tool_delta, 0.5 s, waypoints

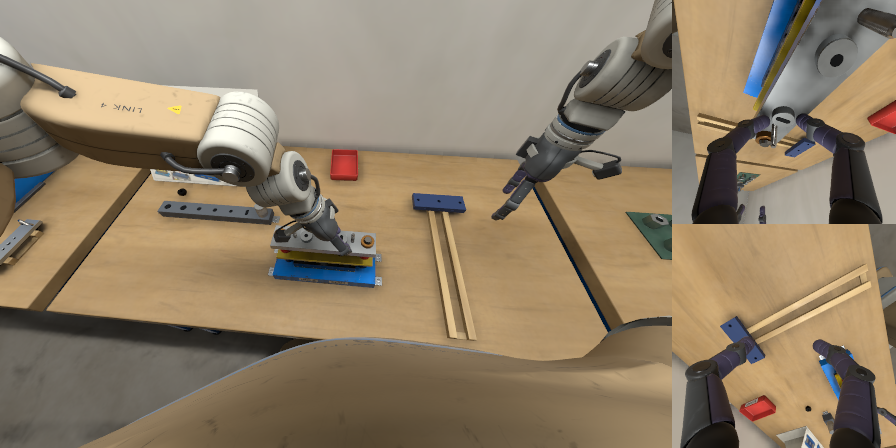R 347 361 296, 0 100 0, -59 0 -81, 69, tips 0 -43 146, 0 42 147. L 9 434 252, 36 92 16, -42 1 91, 30, tips 0 22 145, 0 -24 146. Base. Head -9 56. Camera 596, 0 83 55, 100 0 0

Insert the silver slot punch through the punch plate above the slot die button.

R500500500500500500499t500499500i500500500 L501501501500500500502t500503499i500506498 B500500500
